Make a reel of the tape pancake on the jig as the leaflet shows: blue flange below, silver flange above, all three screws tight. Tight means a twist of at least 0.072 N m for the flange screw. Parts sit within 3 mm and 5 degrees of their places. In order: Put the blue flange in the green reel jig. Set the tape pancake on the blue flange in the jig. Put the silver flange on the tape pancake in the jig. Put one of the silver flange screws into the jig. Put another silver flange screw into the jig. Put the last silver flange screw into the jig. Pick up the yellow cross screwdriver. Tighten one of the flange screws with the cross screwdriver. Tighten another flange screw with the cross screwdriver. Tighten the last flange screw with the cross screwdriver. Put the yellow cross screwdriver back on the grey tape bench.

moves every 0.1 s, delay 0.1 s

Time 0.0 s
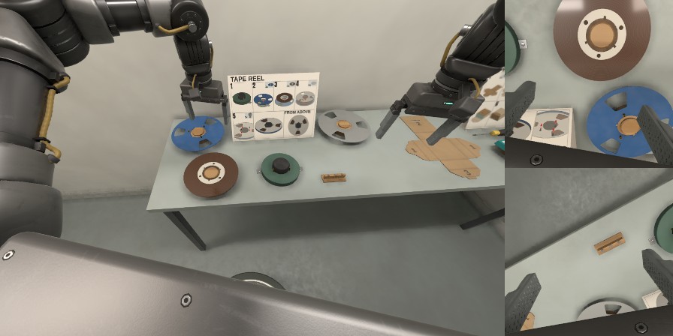C552 R596579334500600500402500519110e626505281 L464597375500600500402500519110e417520337 E511553

hold
E491498
E467493
E434487
E400480
E375475
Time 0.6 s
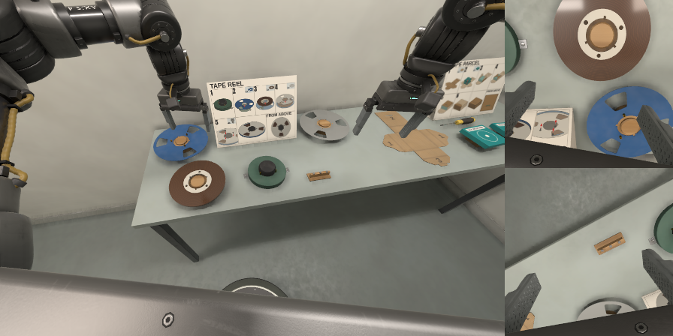C551 R579580347500600500400500504110e617506299 L442597367500600500400500504110e402521323 E502551

E364473
E368473
E386477
E418484
hold
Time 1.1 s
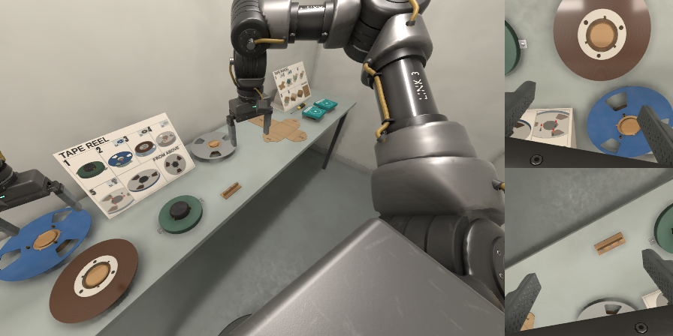C543 R492583370500600500419500442110e551508355 L372600302500600500419500442110e367523242 E464543

hold
hold
hold
hold
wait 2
B503500502
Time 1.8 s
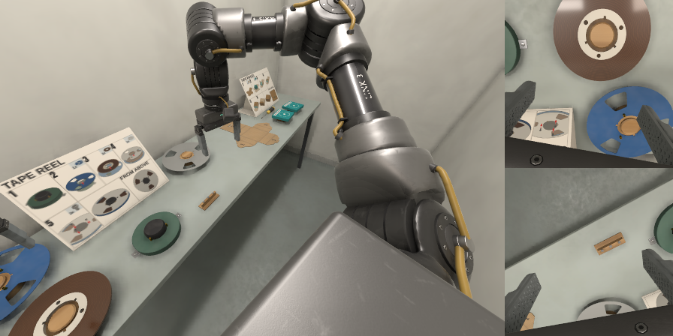C542 R476583368500600500426500433110e536509360 L364600287500600500426500433110e366524227 E458542

B512500507
B526500516
B540501525
R494503504 L495504503 B551502532
L494504502 B557502535
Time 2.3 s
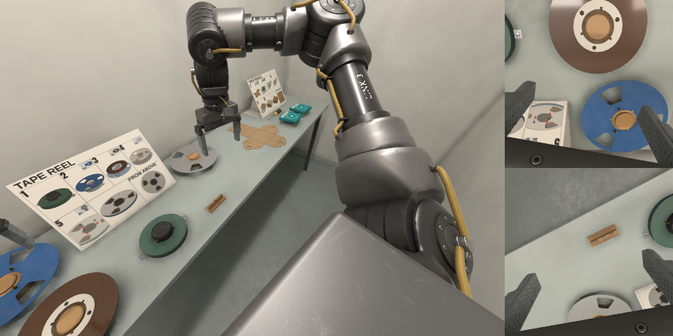C542 R476582368499600500426500433110e535509361 L364599287499600500426500433110e364524228 E458542

B559502535
B556502534
B550501530
B538501522
B525500515
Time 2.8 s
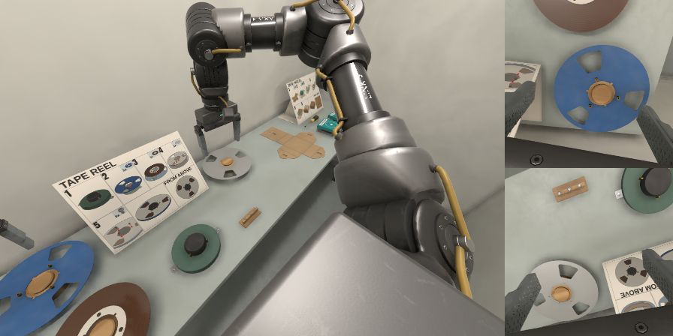C542 R476583367500600500426500433110e537509359 L364600286500600500426500433110e367523226 E458542

L503498499 B510500508
R505497496
hold
R503498498
L499501501
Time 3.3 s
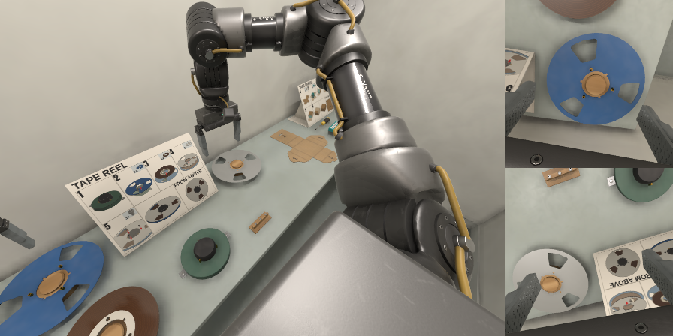C542 R476583368500600500426500433110e536509360 L364600287500600500426500433110e366524227 E458542

hold
hold
hold
hold
hold
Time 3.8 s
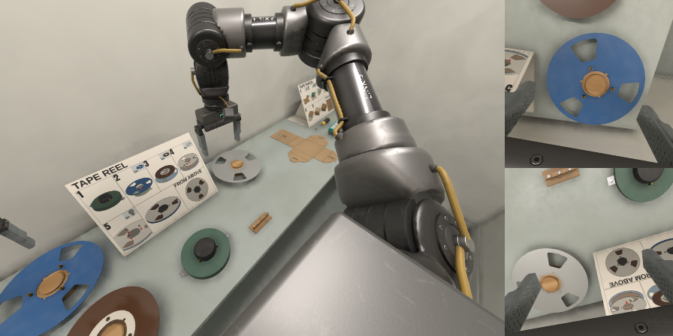C542 R476583367500600500426500433110e537509360 L365600286500600500426500433110e367524226 E458542

hold
E510504
E535515
E569530
E599544
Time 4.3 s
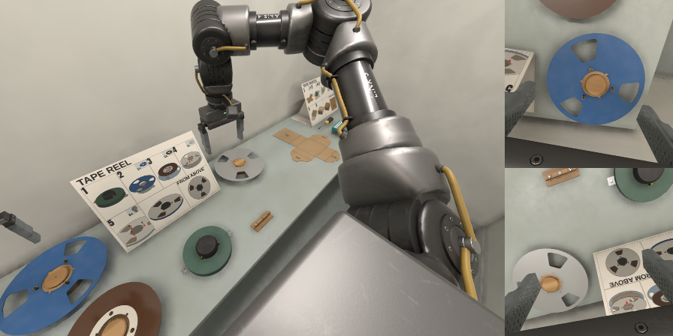C543 R481583368500600500423500436110e542509358 L367600292500600500423500436110e367523232 E460543

E613550
E607547
E581536
hold
hold
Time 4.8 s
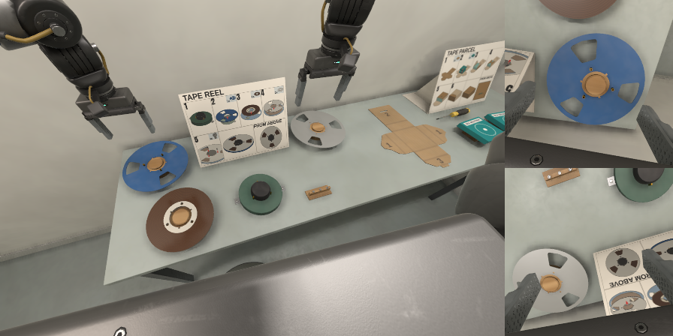C556 R552578362500600500402500482110e600504324 L415596352500600500402500482110e385519300 E490556

hold
hold
hold
hold
hold
L498506501500502500500e500499500
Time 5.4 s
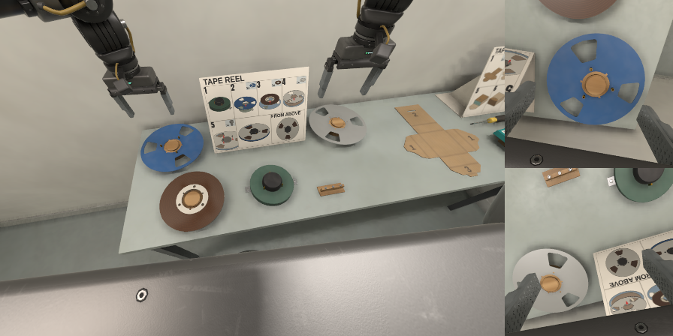C558 R561578359500600500401500490110e606504317 L423595359500600500401500489110e390518309 E494558

L496515503500504500500e501499500
L493526506500508500500e502501502
L491534508500510500500
L489540509500512500500e500517506
L488544509500513500500
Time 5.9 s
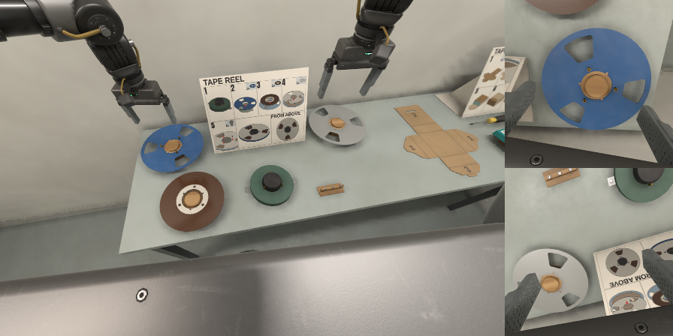C558 R561578359500600500401500490110e606504318 L420607362500600499400500502110e390520311 E494558

L488544510501513500500
L488544510501513500500
L488545509501514500500
L488545509500514500500
L489542509500513500500
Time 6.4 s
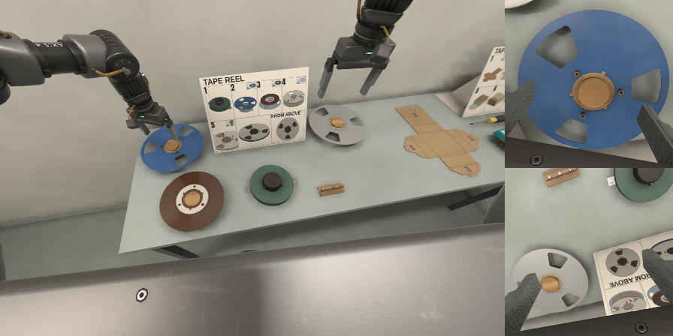C558 R561578359500600500401500490110e606504317 L414630367500600500403500526110e391534315 E494558

L490538509501511500500
L493530507501508500500e503527504
L495520504501506500500
L497510501
L499503500
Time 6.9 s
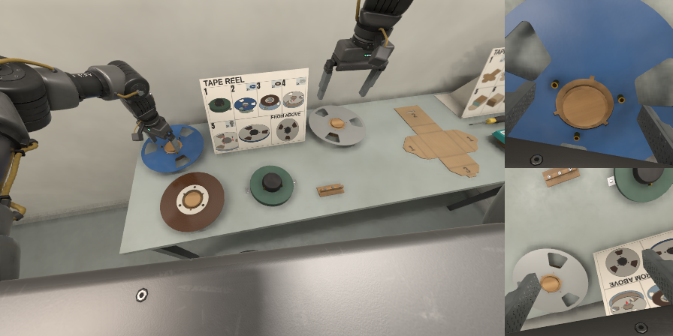C558 R561579359500600500401500490110e606504318 L410647370500600500409500541110e394548317 E494558

hold
hold
hold
hold
L500502500
L500505499500500500495
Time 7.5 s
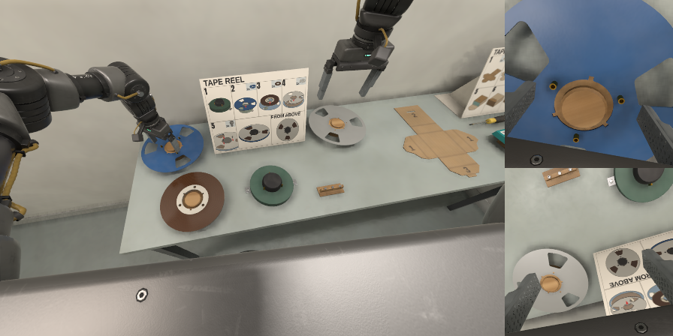C558 R561579359500600500401500490110e606504318 L410647370500600500409500541110e394549317 E494558

L500508499
L500509499500500500492
L500510499
L500510499
L500508499
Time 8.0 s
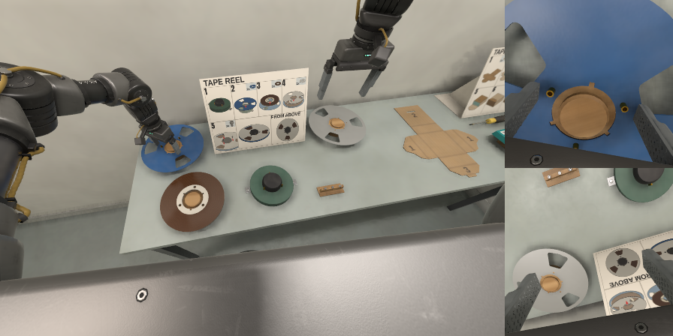C558 R561579359500600500401500490110e606504318 L410652370500600500409500541102e395552318 E494558

L501506499
hold
L500501500500500500503
hold
L500500500500500500460
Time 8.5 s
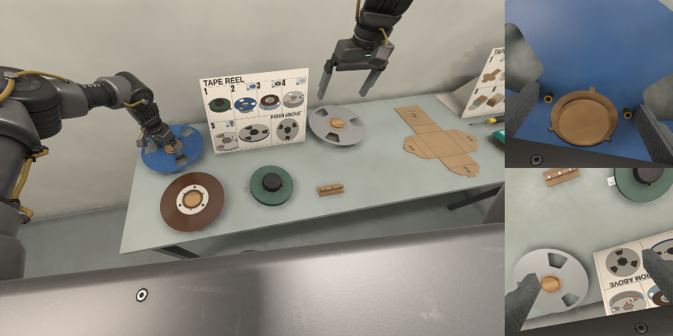C558 R561579359500600500401500490110e606504318 L410654370500600500409500541102e395554318 E494558

L500500500500500500460
L500500500500500500460
L500500499500500500460
L500500499500500500490
L500500500500500500490
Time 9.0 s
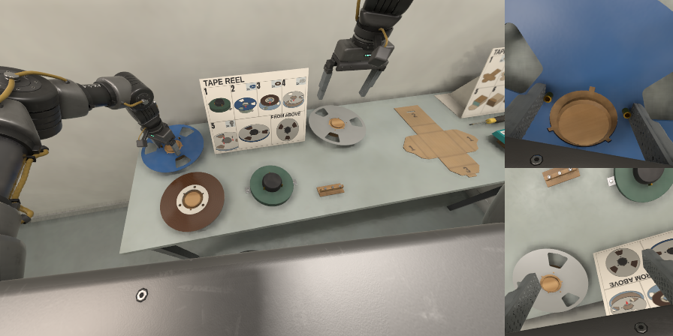C558 R561579359500600500401500490110e606504318 L410654369500600500409500541090e395554318 E494558

L500500500500500500490
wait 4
L500497500
L500493500
L500488500
L500485499
L500483498
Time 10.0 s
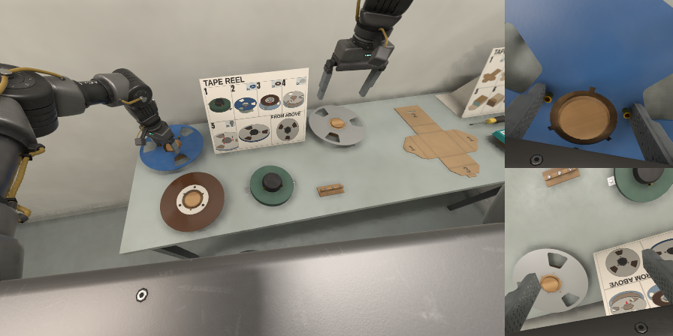C558 R561579359500600500401500490110e606504317 L410651369500600500409500541090e395552317 E494558

L500483496
L500486493
L499488490
L499490490
L499493491
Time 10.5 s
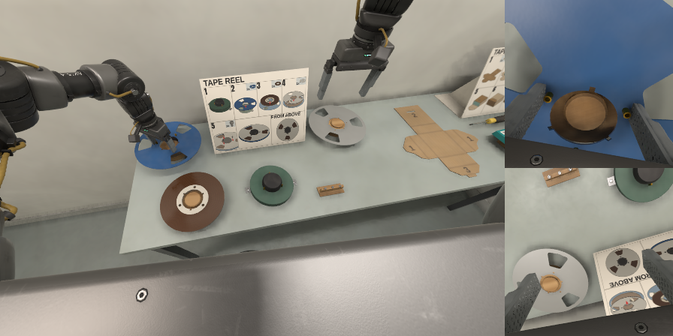C558 R561579359500600500401500490110e606504317 L410644366500600500409500541090e390547315 E494558

hold
L500498498
hold
hold
L501499496
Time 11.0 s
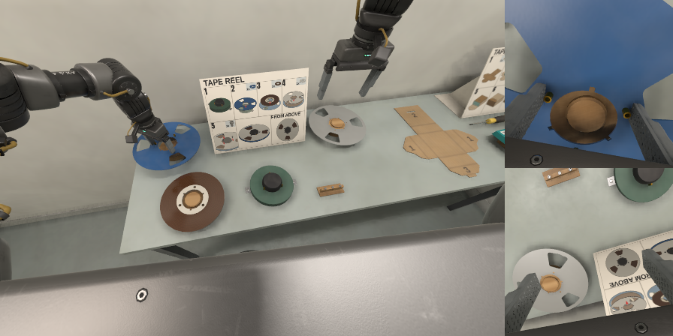C558 R561579359500600500401500490110e606504317 L410643364500600500409500541090e388545314 E494558

L502498492
L503498488501501500500e493494495
L504497485
L506497481501501499500
L508496478501501499500
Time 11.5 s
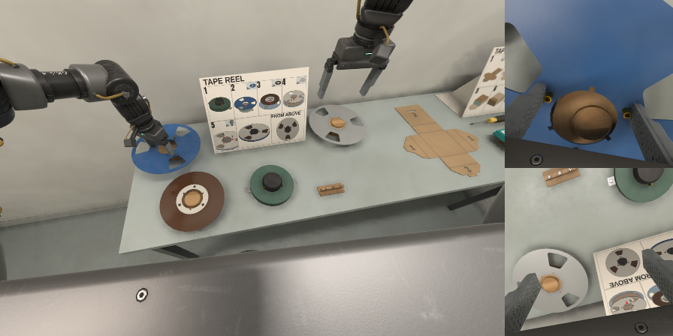C558 R561578359500600500401500489110e606504317 L411642359500600501409500542090e385543312 E494558

L509497474501502499500
L511497471501502499500
L514497470501502499500
L517496471501502499500
L519496474502502498500
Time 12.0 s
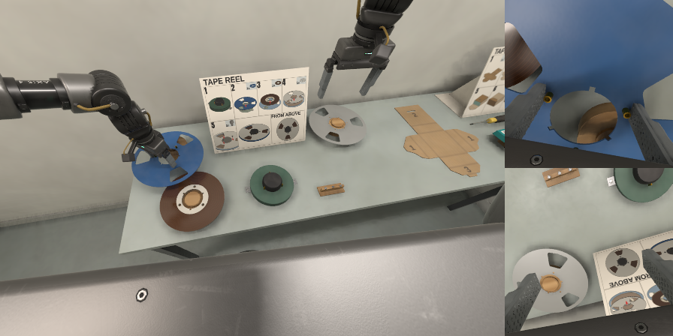C558 R561578359500600500401500490110e606504317 L417640345501600503411500545090e377542307 E494558

L522497478502502498500e501497500
L526498481501504499500
L529498484500505500500
L531498485499505500500
L534497487500505500500
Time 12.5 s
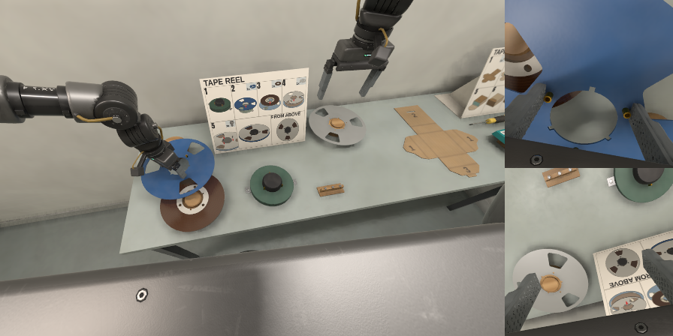C558 R561579359500600500401500490110e606504318 L430640335503600505414500550090e379542308 E494558

L537498487500505500500
L538498487500505499500
L540498489500505499500e532499517
L541498490500505500500
L541498491500505500500
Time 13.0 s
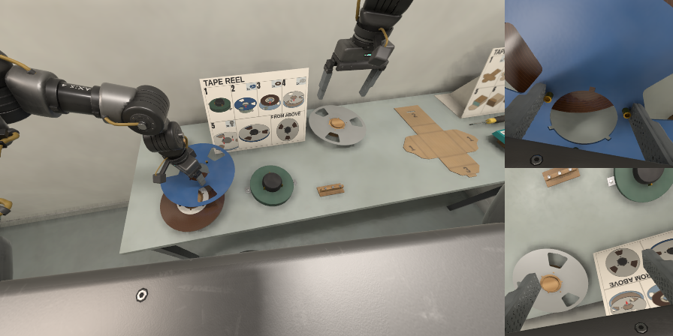C558 R561579359500600500401500490110e606504318 L449639328503600505418500558090e392542316 E494558

L541498491500505500500
L540499493500505499500
L540500495500505499500
L540500497500505500500e540500510
L540499499501504500500
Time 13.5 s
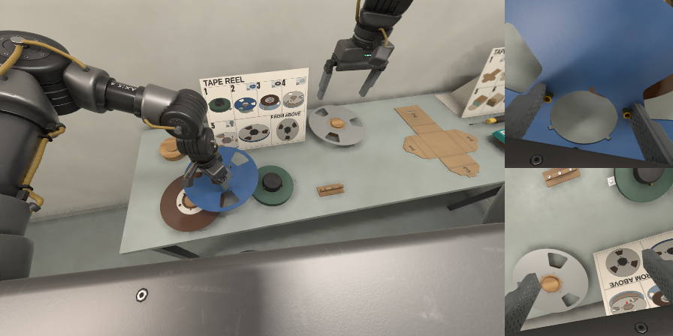C558 R561579359500600500401500490110e606504318 L470639325504600504424501565090e411543323 E494558

L541499500501504500500
L541500501500504499500
L540500501500504499500
L539501502500504499500e539501500
L537502502501504500500
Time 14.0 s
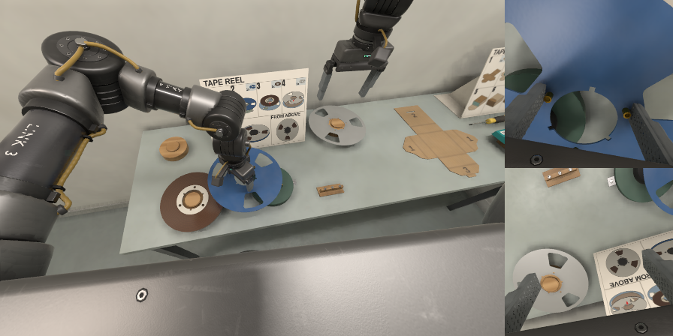C558 R561579359500600500401500490110e606504318 L491640325504600504429501570090e431545326 E494558

L535501502501504500500
L531500501500503499500
L526503500500503499500
L521504501
L517506501501502500500
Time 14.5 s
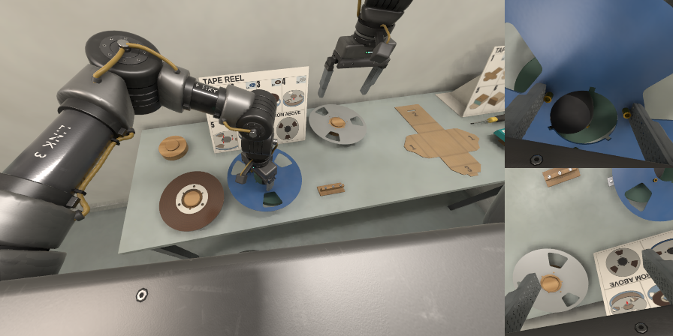C558 R561578359500600500401500490110e606504317 L507640326505600503433501575090e448545325 E494558

L513509500500502500500
L511510499
L508509500500501500500
L505506500501501500500
L503503500
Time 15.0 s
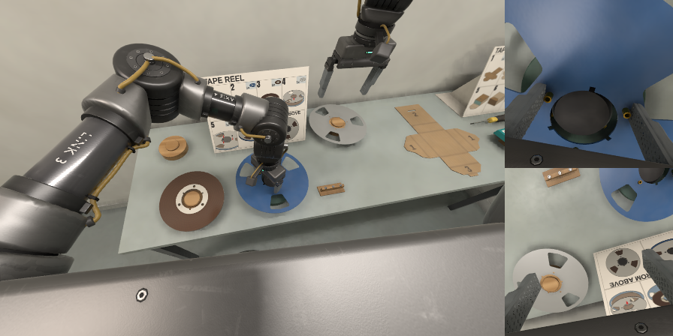C558 R561578359500600500401500490110e606504317 L513645326504600503435500576090e455549324 E494558

hold
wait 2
L499500499
L499502499
L499504499
L499504500
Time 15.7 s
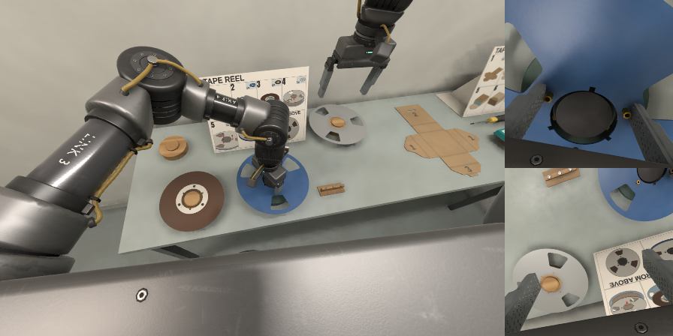C558 R561578359500600500401500490110e606504317 L514646326504600504435500576090e456550324 E494558

L499504500
L500505500
L500504499
L500503499
hold
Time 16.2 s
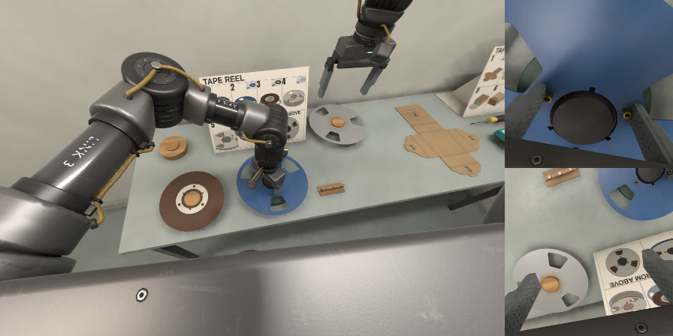C558 R561578359500600500401500490110e606504317 L514649326504600504435500576090e456552324 E494558

hold
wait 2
L500500499500499500500
L500502499
L500503499
L499503499
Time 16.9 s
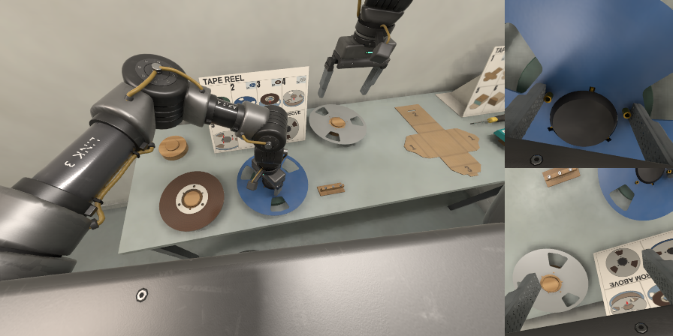C558 R561578359500600500401500490110e606504317 L514649326505600504435500576090e456553324 E494558

L499503500
L499503500
L499503500
L499503499
L499504499
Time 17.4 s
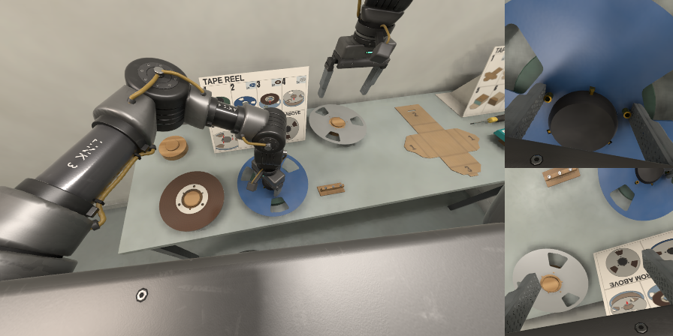C558 R561578359500600500401500490110e606504317 L514651326505600504435500576090e456554324 E494558

L499504499
L499503499
hold
L499501499
hold
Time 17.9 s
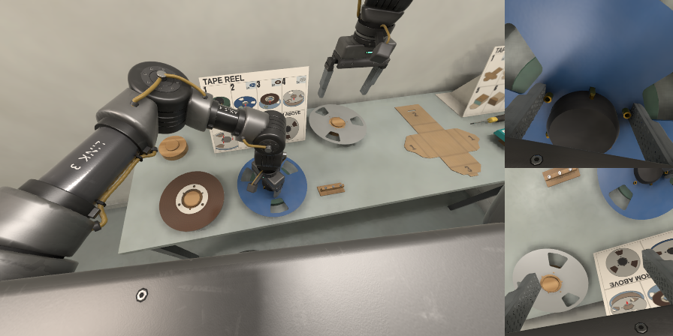C558 R561578359500600500401500490110e606504317 L514653326505600504435500576090e457555324 E494558

hold
hold
L499500499499500500514
hold
hold
hold
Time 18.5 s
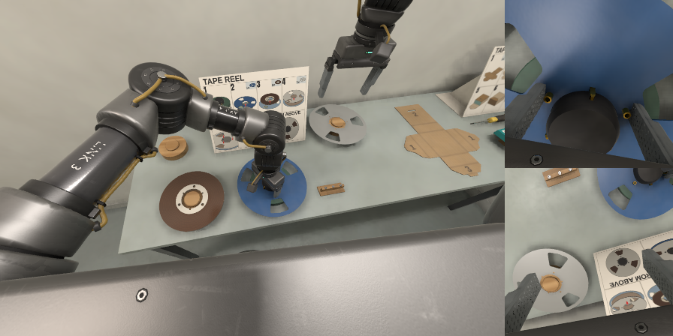C558 R561578359500600500401500490110e606504317 L514654326505600503435501576096e457556324 E494558

hold
hold
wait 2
L500495500
L500490500
R499502498500498500500 L500486501
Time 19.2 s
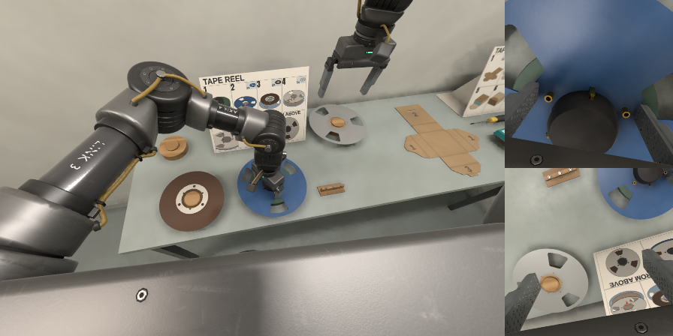C558 R561578359500600500401500490110e606504317 L514652326505600503435501576104e457555324 E494558

R497505496500496500500e499497498 L500483500
R495509494500494500500e498494497 L499481500
R493511492500493500500e497493497 L497481499500501501503
R491514490500490500500e497494498 L489481496499502502500
R489517488500488500496e496495500 L479481494499503502497
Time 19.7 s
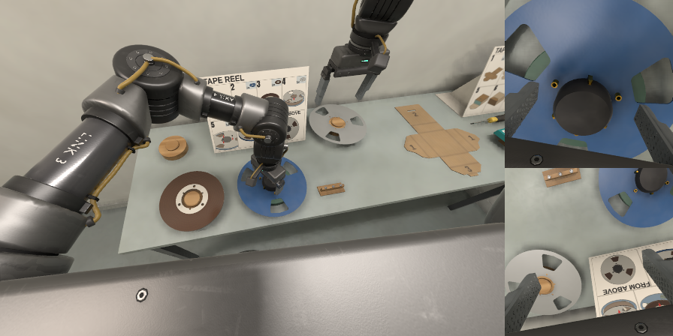C558 R559582356500600500402500480110e605502316 L513643326504600503436500577104e455549324 E494558

R485520487500486500500 L466483492498505502500
R482522486500484500494 L457485491498505502493e464483504
R479525484500482500500 L453490490498505502500
R478526483500481501500 L454494490499505502500
R476527482500481501500 L457498489499504501500
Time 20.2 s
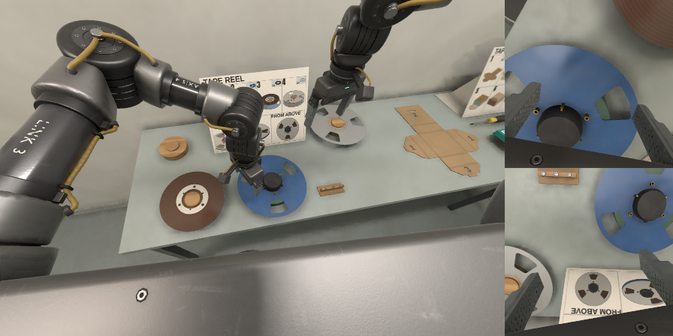C558 R551594349501600500411501454104e602503319 L494636321501600501442500582100e441541326 E494558

R475526483500481500496e481509513 L459499489499504501497
R474525484500480500500 L459500489499504500500e463496496
R472524484500480500500 L457501489500504500500
R471523484500480500500 L457501489500504500500
R470523484500480500497 L457501489500504501500
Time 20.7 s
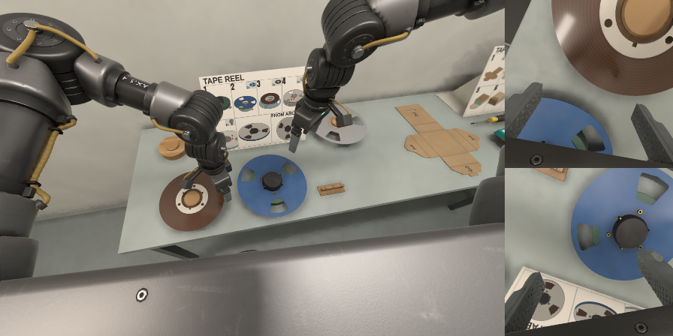C558 R537606340501600500433500426100e592508326 L472635316501600501448500586097e420539325 E494558

R466522485500480501507e466510514 L457502489499504501500
R464520485500481501500 L458502488499504500497
R461519484500481500500 L458502488500504500507
R458519483500481500497 L458502487500504500505e459500482
R457518484500480500507 L459502489500503500500
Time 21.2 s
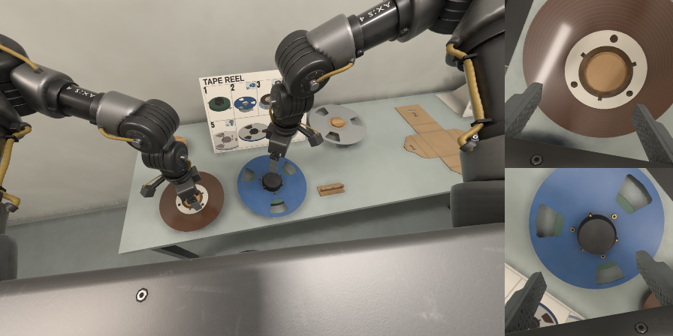C558 R519618332500600500463500407097e573515333 L450637310500600500455500589094e398540319 E494558

R457518486500480501500 L460503490500503500500
R457518488500480501500e453513501 L462503491500504501500
R458520489500481500497 L464504491500504501500
R459522490500481500500 L468505492500504500500
R461523492500481501496 L471506493500503500500
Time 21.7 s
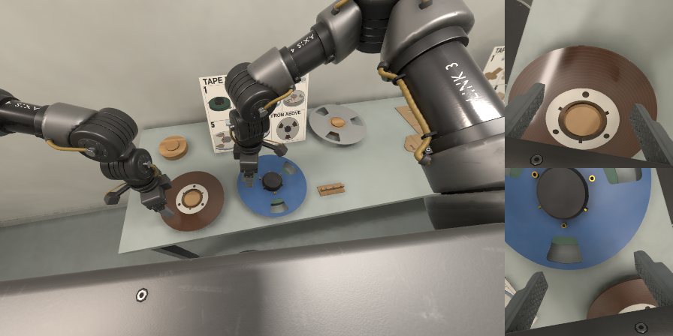C558 R496628326501600500498500400091e548522335 L430638305500600500461500592092e378541307 E494558

R465523495500482501500 L476510495500502500503
R471523498500484500500e467517493 L481515497500502500500e484509486
R477524500501488500500 L486518498500502501500
R480524500501491501500e481523497 L488517498500502501500
R485521500500493501500e488526499 L491513499500501500495
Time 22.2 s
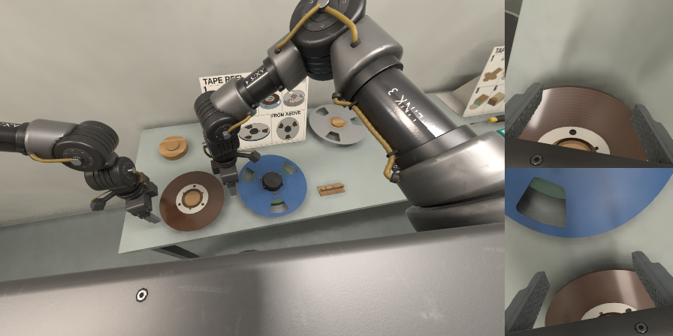C558 R480640324501600500526500404090e530532332 L419645303500600500465500594095e367546298 E494558

R488518500500495500500 L494509499
R491514500501496500500e493518499 L497504499
R494510500501497500500 L499501499
R497506500
hold
